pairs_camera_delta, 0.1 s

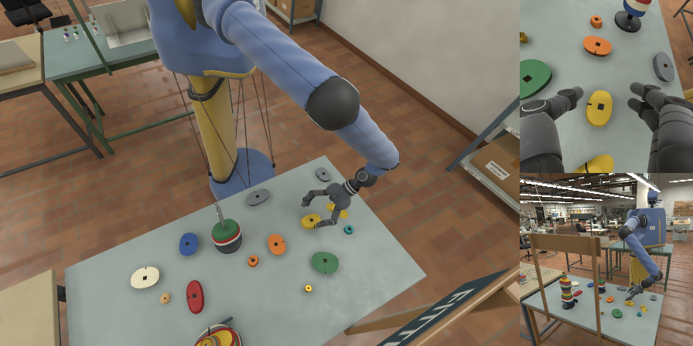R 226 170 1072, -63 59 51, -45 -81 37, 78, tips 0 -51 177, 15 50 178, -15 50 178. Base. Camera 1076, -1 -57 -82

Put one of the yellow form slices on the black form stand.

position x=+9 y=+14 z=+26 rotation rx=-0.9 ry=-1.1 rz=+0.3 grip=+1 thumb thumb_x=+0 thumb_y=+0 thumb_z=+0 middle middle_x=+0 middle_y=+0 middle_z=+0 | base forward=+0 left=+0 turn_left=+0.0
